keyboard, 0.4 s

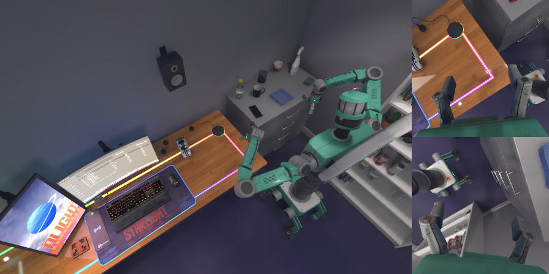R 740 1282 1135, 0 100 -1, 20 1 98, 116. L 228 1262 853, -9 87 49, 99 1 17, 97. Base. Camera 1581, -5 82 57, 100 6 0

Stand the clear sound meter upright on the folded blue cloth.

R> a1 s1 L> a1 s1 B -3 45 0.3
